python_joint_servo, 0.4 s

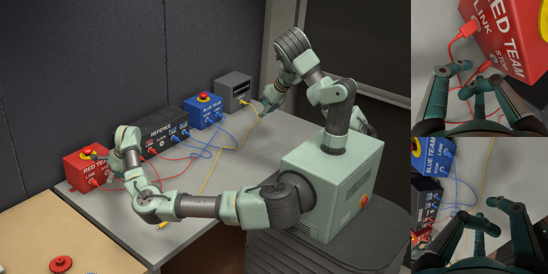R joints 143 -14 139 122 79 49 -112, 504 -335 170, 50 0 -87, -87 0 -50, 33, tips 0 28 102, 20 11 146, -19 12 147. L joints 72 30 -56 69 82 -99 -119, 720 264 54, 47 1 -88, 88 0 47, 33, tips 0 -28 102, 20 -11 146, -20 -11 147. Torso joints 276. Base. Camera -411 988 1027, 58 -62 -53, -73 -68 1
right.servo_j([2.494, -0.250, 2.427, 2.128, 1.375, 0.863, -1.947])
right.gripper.move(0.033)
right.move_thumb(0.000, 0.028, 0.102)
right.move_index(0.020, 0.011, 0.146)
right.move_middle(-0.019, 0.012, 0.147)
left.servo_j([1.264, 0.525, -0.980, 1.211, 1.424, -1.728, -2.085])
left.gripper.move(0.033)
left.move_thumb(0.000, -0.028, 0.102)
left.move_index(0.020, -0.011, 0.146)
left.move_middle(-0.020, -0.011, 0.147)
torso.move(0.276)
base.move(0.000, 0.000, 0.000)

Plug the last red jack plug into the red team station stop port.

right.servo_j([2.494, -0.250, 2.427, 2.127, 1.375, 0.863, -1.946])
right.move_index(0.019, 0.011, 0.145)
right.move_middle(-0.019, 0.012, 0.146)
left.servo_j([1.245, 0.549, -0.978, 1.270, 1.408, -1.713, -2.062])
left.move_index(0.021, -0.012, 0.146)
